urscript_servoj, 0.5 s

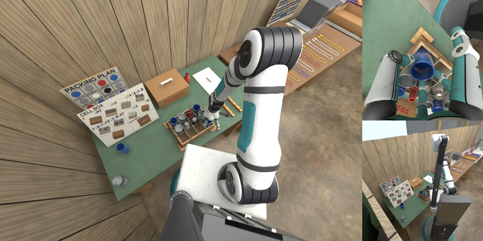R joints -17 41 125 0 14 -107, 441 116 114, 0 0 -100, -56 83 0, 48, tips 0 -32 146, 89 -29 145, 19 26 147, -19 26 147, -89 -29 145. Torso joints 861. Base. Camera 2 202 965, 41 10 -90, 24 -97 0
servoj([-0.2925, 0.7173, 2.1791, 0.0071, 0.2479, -1.8746])
rq_move(177)
set_thumb([0.000, -0.032, 0.146])
set_index([0.089, -0.029, 0.145])
set_middle([0.019, 0.026, 0.147])
set_ring([-0.019, 0.026, 0.147])
set_little([-0.089, -0.029, 0.145])
set_torso([0.861])
set_base([0.000, 0.000, 0.0000])

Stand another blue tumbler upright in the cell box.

servoj([-0.2909, 0.7522, 2.1667, 0.0075, 0.2253, -1.8767])
rq_move(201)
set_thumb([0.000, -0.019, 0.141])
set_middle([0.012, 0.015, 0.142])
set_ring([-0.013, 0.017, 0.143])
